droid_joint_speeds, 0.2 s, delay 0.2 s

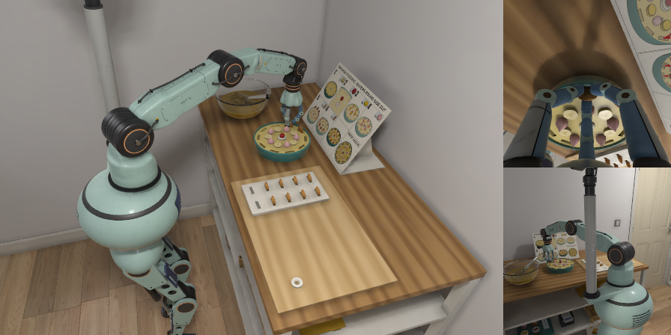R joints -24 66 41 -3 71 93, 627 283 65, -2 -2 -100, 38 -92 1, 15, tips 0 -14 146, 13 7 146, -16 8 147. Torso joints 320. Base. Camera 104 -980 921, 21 74 -63, 96 -27 0

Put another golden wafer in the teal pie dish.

[0.04, -0.40, 0.54, 0.00, -0.15, -0.04, 0.89, 0.000, -0.005, 0.000, 0.005, 0.004, 0.001, 0.000, 0.000, 0.000, 0.000, 0.000, 0.000, 0.00]
